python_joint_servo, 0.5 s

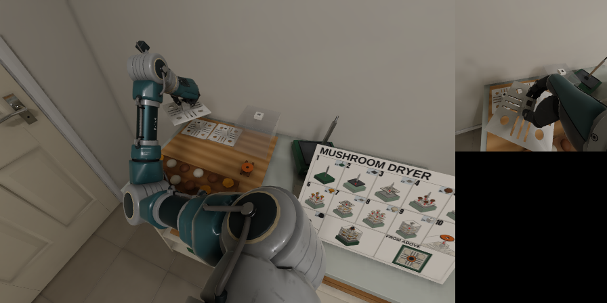R joints 56 5 41 103 -66 -96 53, 450 -562 287, 38 -28 -88, -57 -82 1, 23, tips 15 28 124, 23 66 125, 6 66 125, -10 42 56, -22 42 51. Torso joints 739. Base. Head -68 45. Camera 84 -80 613, 26 -65 -71, -93 -37 0
arm.servo_j([0.980, 0.094, 0.715, 1.802, -1.145, -1.676, 0.933])
arm.gripper.move(0.023)
arm.move_thumb(0.015, 0.028, 0.124)
arm.move_index(0.023, 0.066, 0.125)
arm.move_middle(0.006, 0.066, 0.125)
arm.move_ring(-0.010, 0.042, 0.056)
arm.move_little(-0.022, 0.042, 0.051)
torso.move(0.739)
base.move(0.000, 0.000, 0.000)
head.move(-1.186, 0.785)

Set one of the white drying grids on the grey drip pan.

arm.servo_j([1.083, 0.163, 0.688, 1.912, -1.365, -1.790, 0.849])
arm.gripper.move(0.008)
arm.move_thumb(0.016, 0.045, 0.118)
arm.move_index(0.022, 0.058, 0.123)
arm.move_middle(0.006, 0.057, 0.121)
arm.move_ring(-0.010, 0.042, 0.057)
arm.move_little(-0.022, 0.042, 0.050)
